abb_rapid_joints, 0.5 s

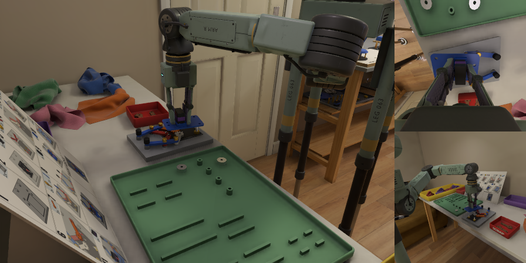R joints -22 109 81 115 69 90 28, 562 -265 94, 0 0 -100, 85 -52 0, 26. Torso joints 589. Camera 1118 265 436, -68 -57 -45, -64 76 1
MoveAbsJ [-22.3,109.1,81.4,114.7,69.2,89.7,27.9], vmax, fine, tool0;
g_MoveTo 26.3;
Set_torso [588.7];

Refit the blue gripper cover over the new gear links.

MoveAbsJ [-17.7,108.6,83.6,115.5,70.7,87.4,10.6], vmax, fine, tool0;
g_MoveTo 18.0;
